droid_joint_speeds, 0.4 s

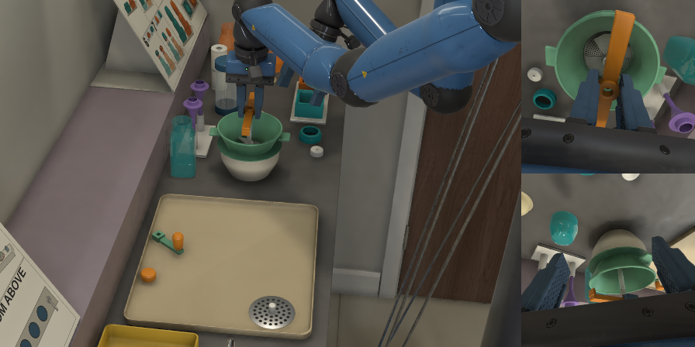R joints 48 -9 122 28 -111 -80, 344 -360 145, 32 30 -90, -69 73 1, 94. L joints -52 43 54 0 -96 -39, 444 -253 153, 0 0 -100, 100 -3 0, 23. Torso joints 806. Base. Camera 350 1219 1034, 4 -82 -58, -100 -6 3

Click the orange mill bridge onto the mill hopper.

[0.00, 0.00, 0.00, 0.00, 0.00, 0.00, 0.00, 0.00, 0.01, -0.07, 0.00, 0.06, 0.00, 1.00, 0.000, 0.000, 0.000, 0.000]
